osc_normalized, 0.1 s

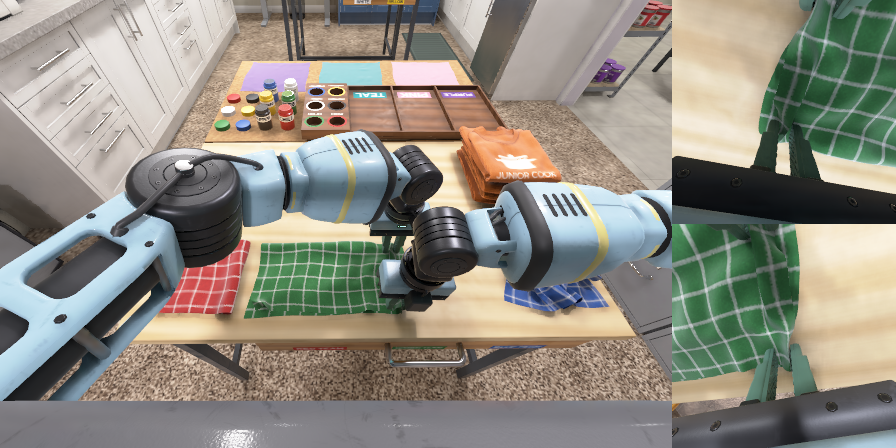R 390 -116 774, 0 10 -99, 1 -99 -10, 17. L 515 -120 774, 0 0 -100, 0 100 0, 14. Base. Head 0 53. Camera 198 0 1272, 61 0 -80, 0 -100 0

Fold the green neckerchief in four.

[0.006, 0.006, -0.001, 0.008, 0.000, 0.000, 0.80, 0.003, 0.002, 0.000, -0.008, -0.006, -0.002, 0.84, 0.000, 0.000, 0.000, 0.000, 0.000]
